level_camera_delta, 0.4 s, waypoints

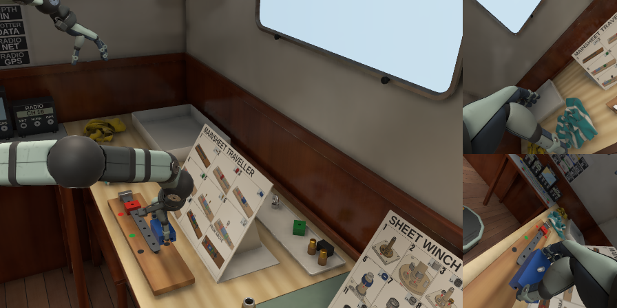R -159 695 956, -1 100 0, -44 0 90, 71, tips 13 -1 105, 17 83 106, 3 82 106, -11 82 102. L -418 380 1368, 0 100 0, -79 0 -61, 81, tips 13 10 103, 18 -89 104, 3 -89 105, -11 -90 102. Base. Camera 1660, 1 45 89, 100 -3 0

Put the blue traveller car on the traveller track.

R502573484500497499486t501542494i500476502m500489500r500492501 L500500500 B500500500
